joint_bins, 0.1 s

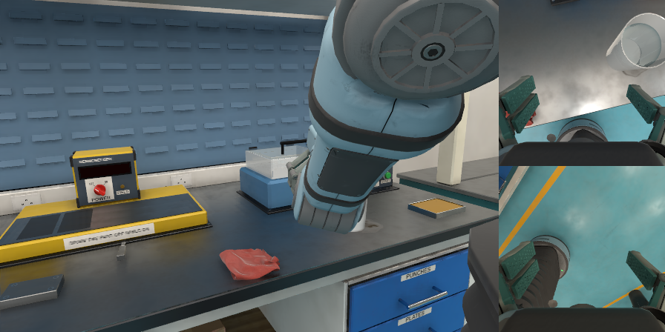R joints 68 21 46 9 -115 -16, 521 -387 161, 0 0 -100, 0 -100 0, 120. L joints 43 16 91 4 -111 26, 527 347 139, 37 20 -91, 53 -85 2, 120. Torso joints 323. Camera -171 233 339, 90 37 -21, 37 -93 -4

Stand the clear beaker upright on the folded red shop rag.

128 128 128 128 128 128 255 132 114 120 109 138 127 255 128
